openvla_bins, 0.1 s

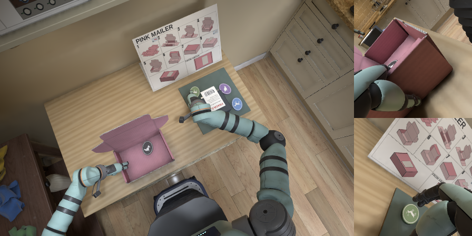R 64 -60 1010, 0 27 96, -16 -95 26, 81, tips 13 -10 103, 18 88 105, 3 89 105. L -267 245 1026, 3 25 97, -89 45 -9, 5, tips 12 -45 103, 17 -63 105, 4 -64 104. Base. Camera 1940, 0 -27 -96

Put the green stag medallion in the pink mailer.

129 121 133 128 131 138 254 128 128 128 128 128 128 128 128 128 128 128 128 128 128 128 0 128 128 128 128 128 128 128 128 128 128 128 128
